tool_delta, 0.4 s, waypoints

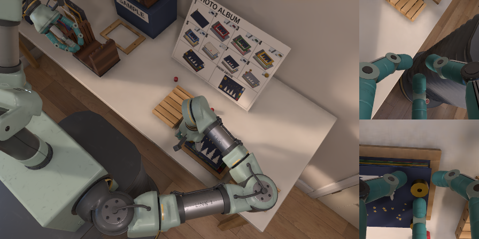R 65 946 357, 0 100 -1, -39 1 92, 35, tips 0 -25 147, 22 13 147, -22 13 146. L -326 722 603, 66 67 -34, 26 -63 -73, 19, tips 0 18 147, 15 -9 147, -15 -9 147. Base. Camera 1802, 2 91 42, 100 -2 0

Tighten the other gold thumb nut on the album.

R500501500500500409500t500500500i500500499m500500500 L500500500500500500501t500500500i500500500m500500500 B500500500
